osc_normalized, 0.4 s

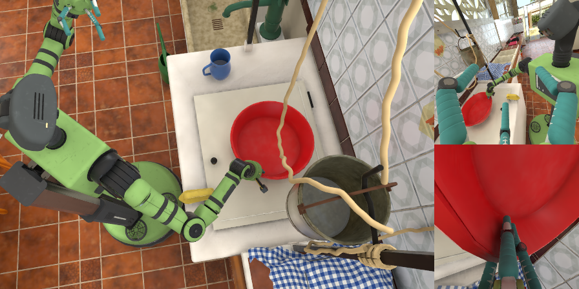R 446 -545 72, 38 -31 -87, 92 25 31, 11. L 346 61 680, -49 -87 -7, -86 47 22, 102. Camera 100 -553 1379, 25 18 -95, 59 -81 0

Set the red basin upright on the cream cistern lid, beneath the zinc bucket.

[-0.017, -0.010, 0.064, 0.000, 0.000, 0.000, 0.99, 0.000, 0.000, 0.000, 0.000, 0.000, 0.000, -1.00]
